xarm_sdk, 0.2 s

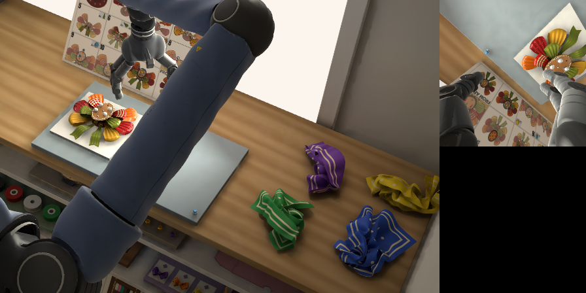R 773 17 118, 2 -2 -100, -66 75 -3, 120, tips 0 -72 177, 15 70 178, -15 71 178. Camera -436 -730 1416, 63 27 -73, 47 -88 8
arm.set_servo_cartesian([772.7, 16.9, 118.5, -178.5, 0.2, -138.6])
arm.set_gripper_position(668)
arm.move_thumb(0.0, -71.7, 176.7)
arm.move_index(15.2, 70.4, 178.5)
arm.move_middle(-15.2, 70.6, 177.6)

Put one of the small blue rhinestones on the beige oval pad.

arm.set_servo_cartesian([776.8, -11.4, 118.1, -178.6, 0.2, -145.6])
arm.set_gripper_position(667)
arm.move_index(15.2, 70.8, 178.4)
arm.move_middle(-15.2, 70.1, 177.8)
